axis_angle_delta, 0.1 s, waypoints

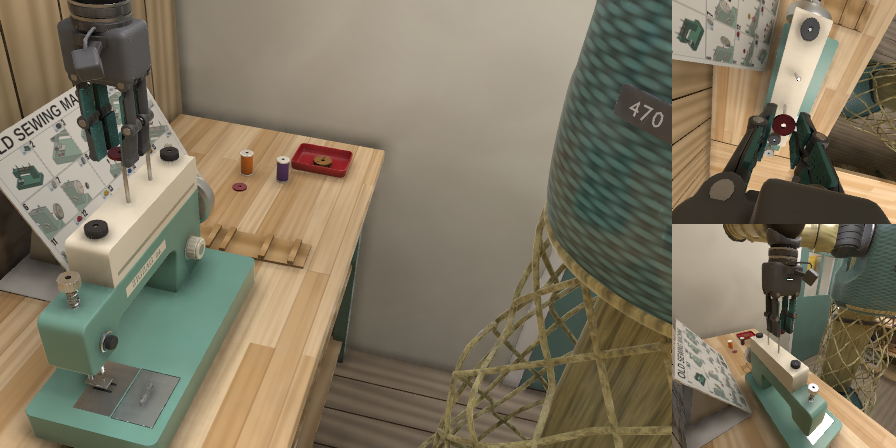R 551 -416 337, 0 0 -100, -77 64 0, 29. Base. Camera 634 264 694, -41 -70 -58, -89 45 9

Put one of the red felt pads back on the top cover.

position: 0.0 -0.1 -0.3; rotation: 0.69 0.72 0.06 0.2; gripper: 2.4
base: 0.0 0.0 0.0
